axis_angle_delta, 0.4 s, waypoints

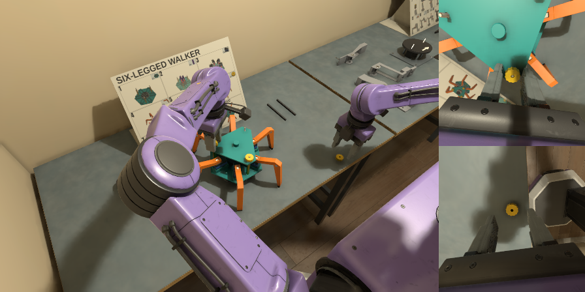R 351 -275 56, 0 0 -100, -100 -3 0, 50. L 554 91 135, 0 0 -100, -55 83 1, 32. Base. Camera 100 361 745, 54 -34 -77, -55 -83 -2

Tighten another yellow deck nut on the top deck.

right position: 0.0 0.0 0.0
left position: 0.0 0.0 0.0; rotation: 0.01 0.00 -1.00 13.8; gripper: 0.9
base: 0.0 0.0 0.0
